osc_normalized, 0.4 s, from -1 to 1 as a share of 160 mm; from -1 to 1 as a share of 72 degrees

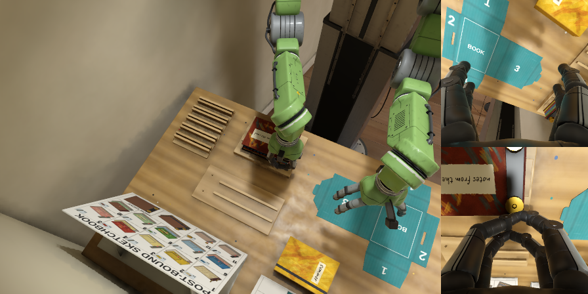R 395 49 70, 1 0 -100, -28 96 0, 0, tips 17 4 141, 18 7 146, -18 -2 142, -18 -9 148. L 397 304 168, 0 0 -100, 61 -79 0, 126, tips 18 74 147, 18 -74 147, -18 -74 147, -18 74 147. Base. Camera 779 252 1014, -28 -36 -89, -66 75 -9

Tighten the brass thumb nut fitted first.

[0.000, 0.000, 0.000, 0.000, 0.000, 0.000, 1.00, 0.000, 0.000, 0.000, 0.000, 0.000, 0.000, 0.000, 0.000, 0.000, 0.000, 0.007, -0.004, 0.000, 0.000, 0.000, 0.000, 0.000, 0.000, -1.00, 0.000, 0.000, 0.000, 0.000, 0.000, 0.000, 0.000, 0.000, 0.000, 0.000, 0.000, 0.000, 0.000, 0.000, 0.000]
